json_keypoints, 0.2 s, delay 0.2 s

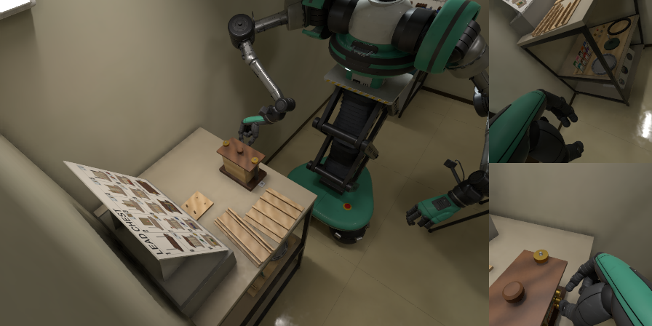R 473 -223 900, 54 2 -84, 3 -100 0, 6, tips 16 31 124, 15 62 124, 6 44 74, -10 40 65, -22 39 59. L 306 409 791, 0 0 -100, -80 60 0, 29, tips 15 -25 124, 24 -69 125, 7 -69 125, -10 -40 66, -21 -39 60. Base. Camera 963 317 1672, -41 -48 -78, -67 74 -9
{"right": {"points": [408.8, -225.0, 1001.5, 472.7, -209.9, 900.2, 473.3, -236.1, 900.1], "thumb": [15.6, 31.4, 123.7], "index": [15.5, 61.6, 124.5], "middle": [6.1, 43.6, 74.4], "ring": [-10.3, 40.3, 65.5], "little": [-21.5, 38.6, 59.5]}, "left": {"points": [306.1, 409.0, 911.3, 287.1, 423.6, 791.2, 325.9, 394.3, 791.4], "thumb": [14.6, -25.3, 124.3], "index": [23.8, -68.9, 125.1], "middle": [6.5, -69.1, 124.9], "ring": [-9.7, -40.2, 66.0], "little": [-21.3, -39.5, 59.7]}, "base": [0.0, 0.0, 0.000]}

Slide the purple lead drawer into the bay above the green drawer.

{"right": {"points": [359.1, -220.0, 996.3, 424.8, -184.9, 896.5, 426.6, -251.0, 896.4], "thumb": [15.2, 2.3, 124.0], "index": [15.5, 90.6, 125.0], "middle": [6.0, 43.5, 74.3], "ring": [-10.3, 40.3, 65.6], "little": [-21.3, 38.7, 59.5]}, "left": {"points": [305.9, 408.9, 911.5, 266.0, 439.4, 791.3, 346.6, 378.3, 791.6], "thumb": [14.6, 3.7, 124.4], "index": [23.8, -97.0, 125.2], "middle": [6.6, -97.2, 125.0], "ring": [-9.7, -40.3, 66.0], "little": [-21.2, -39.4, 59.7]}}
